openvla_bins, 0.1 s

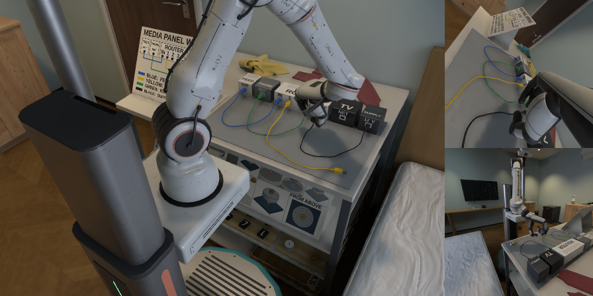R 310 -107 1187, 23 57 79, -44 -66 61, 10, tips 24 44 154, 25 90 157, 9 62 105, -14 57 94, -31 55 84. Base. Camera 797, -8 -76 -65

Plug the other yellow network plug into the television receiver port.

133 138 117 127 138 138 19 128 128 128 128 128 128 128 128 128 128 128 128 128 128 128 128 128 128
